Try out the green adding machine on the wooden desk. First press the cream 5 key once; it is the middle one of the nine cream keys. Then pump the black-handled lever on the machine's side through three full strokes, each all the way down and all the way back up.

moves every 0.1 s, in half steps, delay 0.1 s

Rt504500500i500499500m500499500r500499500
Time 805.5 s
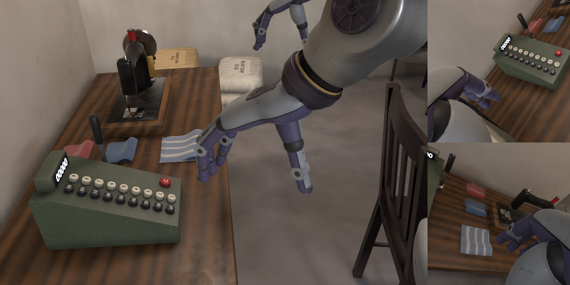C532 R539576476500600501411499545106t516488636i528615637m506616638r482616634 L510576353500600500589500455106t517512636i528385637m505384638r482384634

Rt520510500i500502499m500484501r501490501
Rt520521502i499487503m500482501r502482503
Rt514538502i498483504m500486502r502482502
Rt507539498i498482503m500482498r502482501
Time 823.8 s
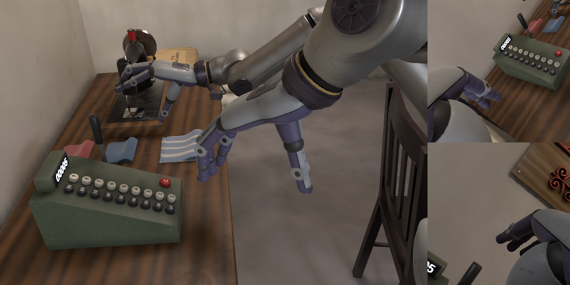C532 R452601461427569500431427499106t517488636i528615637m506615638r482616634 L510576353500600500589500455106t517512636i528385637m505384638r482384634

done
